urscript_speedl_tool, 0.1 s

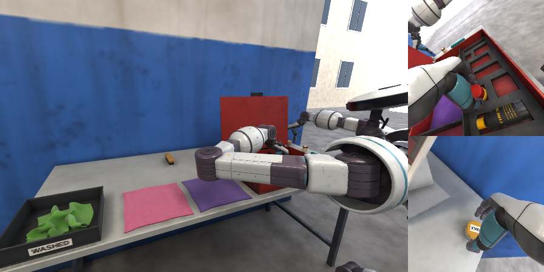R 767 489 1652, 0 100 0, -63 0 77, 78, tips 21 9 154, 30 107 154, 6 107 154. L 460 491 1063, -1 100 -2, -87 -2 -49, 38, tips 22 -26 153, 30 -85 155, 6 -85 154. Base. Camera 1361, 1 28 96, 100 -2 0

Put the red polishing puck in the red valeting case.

speedl(in_tool([-0.001, 0.000, 0.026, 0.00, 0.00, 0.00]), a=5) # right
rq_move(88) # right
set_thumb([0.000, 0.000, 0.000]) # right
set_index([0.000, 0.000, 0.000]) # right
set_middle([0.000, 0.000, 0.000]) # right
speedl(in_tool([-0.001, 0.000, 0.017, 0.00, 0.00, 0.00]), a=5) # left
rq_move(204) # left
set_thumb([0.000, 0.000, 0.000]) # left
set_index([0.000, 0.000, 0.000]) # left
set_middle([0.000, 0.000, 0.000]) # left
set_base([0.000, 0.000, 0.00])
